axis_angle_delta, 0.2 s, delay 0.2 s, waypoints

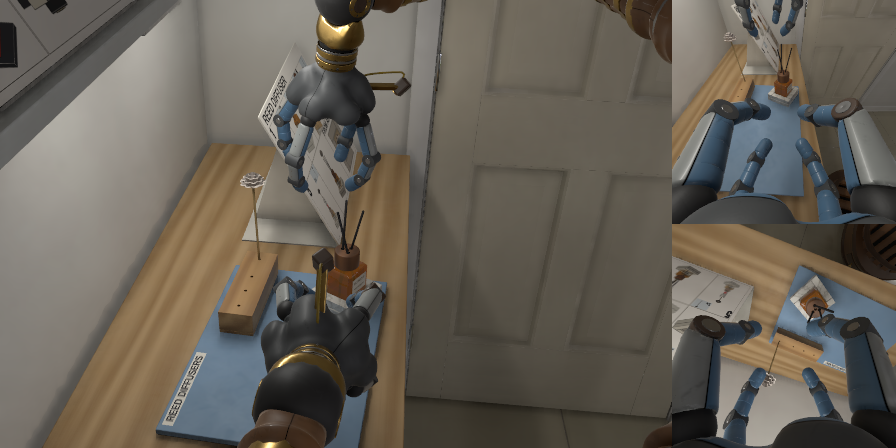R 622 -348 249, 13 -6 -99, 23 97 -4, 92, tips 0 -56 179, 56 0 179, 0 56 179, -56 0 179. L 503 -60 186, 21 -89 -41, -62 -44 65, 60, tips 0 40 179, 40 0 179, 0 -40 179, -40 0 179. Camera 269 619 787, 27 -80 -53, -94 -33 2

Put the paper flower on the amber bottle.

right position: 3.1 0.1 0.0; rotation: 0.26 0.23 -0.94 3.4; gripper: 9.2; thumb: 0.0 0.1 0.0; index: 0.0 0.0 0.0; middle: 0.0 0.0 0.0; ring: 0.1 0.0 0.0
left position: 0.0 0.0 0.0; rotation: 1.00 -0.05 -0.01 0.3; gripper: 6.0; thumb: 0.0 0.0 0.0; index: 0.0 0.0 0.0; middle: 0.0 0.0 0.0; ring: 0.0 0.0 0.0
